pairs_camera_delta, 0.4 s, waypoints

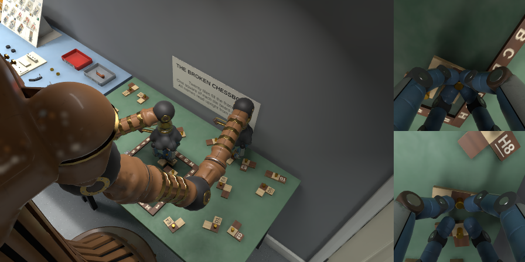R 172 90 1425, -3 64 77, 96 -20 21, 26, tips 0 -23 179, 22 0 178, 0 23 178, -23 0 179. L -134 106 1391, -4 64 77, -54 -66 52, 7, tips 0 13 178, 14 0 179, 0 -14 179, -13 0 179. Base. Camera 1202, 3 -64 -77

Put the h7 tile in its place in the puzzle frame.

R: position x=+0 y=+9 z=+11 rotation rx=+0.0 ry=+0.0 rz=-0.1 grip=-10 thumb thumb_x=+0 thumb_y=+6 thumb_z=+0 index index_x=-5 index_y=+0 index_z=+0 middle middle_x=+0 middle_y=-4 middle_z=+1 ring ring_x=+5 ring_y=+0 ring_z=+0 | L: position x=+0 y=+7 z=+10 rotation rx=-0.1 ry=-0.1 rz=-0.2 grip=-7 thumb thumb_x=+0 thumb_y=-12 thumb_z=-6 index index_x=-16 index_y=-2 index_z=-9 middle middle_x=+2 middle_y=+18 middle_z=-11 ring ring_x=+17 ring_y=+0 ring_z=-10 | base forward=+0 left=+0 turn_left=+0.0
